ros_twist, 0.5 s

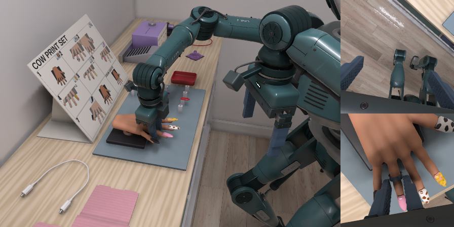R 534 -68 66, -11 -14 -98, -60 -78 17, 22. L 367 219 277, 0 0 -100, 0 -100 0, 110. Base. Camera 635 644 666, -16 -78 -60, -98 19 1

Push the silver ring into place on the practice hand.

right_twist: {linear: {x: 0.000, y: 0.000, z: 0.003}, angular: {x: 0.00, y: 0.00, z: 0.00}}
right_gripper: {position: 0.020}
left_twist: {linear: {x: 0.000, y: 0.000, z: 0.000}, angular: {x: 0.00, y: 0.00, z: 0.00}}
left_gripper: {position: 0.110}
cmd_vel: {linear: {x: 0.000, y: 0.000}, angular: {z: 0.000}}
